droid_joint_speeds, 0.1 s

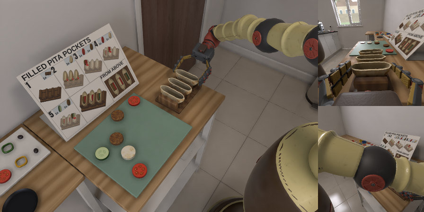R joints 23 78 29 20 51 108 -141, 665 -45 865, -29 92 -28, 95 30 0, 122. Torso joints 301. Camera 107 531 1635, 50 -38 -78, -60 -80 0

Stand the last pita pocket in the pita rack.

[0.00, 0.01, 0.00, 0.00, 0.00, 0.00, 0.00, 0.11, 0.000]
